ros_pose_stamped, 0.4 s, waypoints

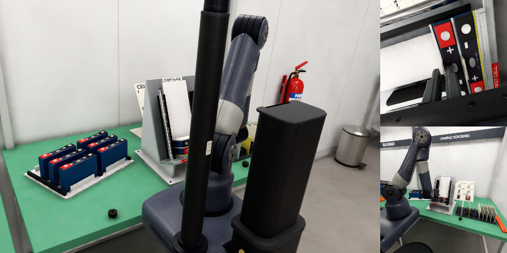R 357 -196 174, 90 -3 -43, -43 1 -90, 10. Base. Camera -506 548 704, 71 -58 -40, -60 -80 8
pose: {position: {x: 0.3574, y: -0.1961, z: 0.1739}, orientation: {x: -0.590, y: 0.606, z: -0.382, w: 0.372}}
gripper: {position: 0.0096}
base: {forward: 0.0000, left: 0.0000, turn_left: 0.000}

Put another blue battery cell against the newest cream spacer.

pose: {position: {x: 0.3270, y: -0.1942, z: 0.1889}, orientation: {x: -0.590, y: 0.606, z: -0.382, w: 0.372}}
gripper: {position: 0.0098}
